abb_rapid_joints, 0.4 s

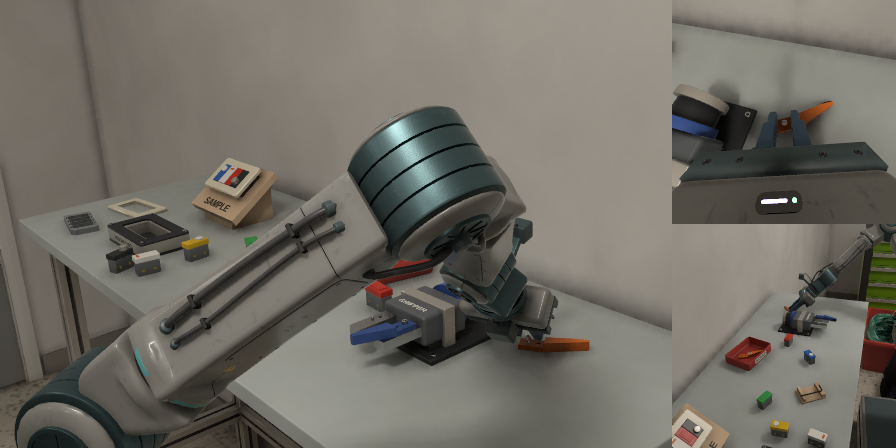R joints 59 51 64 116 -119 19 -106, 658 -56 29, 71 17 -69, 25 -97 1, 18. Torso joints 455. Camera -204 -649 550, 63 71 -33, 73 -68 -7
MoveAbsJ [59.4,51.1,63.8,115.9,-119.2,19.3,-105.9], vmax, fine, tool0;
g_MoveTo 18.4;
Set_torso [455.1];

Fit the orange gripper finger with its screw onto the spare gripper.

MoveAbsJ [56.7,46.2,62.5,115.0,-107.9,21.4,-106.8], vmax, fine, tool0;
g_MoveTo 40.5;
